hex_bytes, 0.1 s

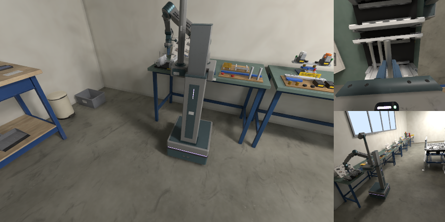R 20 427 1777, 0 100 0, -40 0 -92, 15. Base. Camera 569, 0 57 82, 100 0 0

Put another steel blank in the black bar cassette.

7F77FB84D800800800FF1800800800
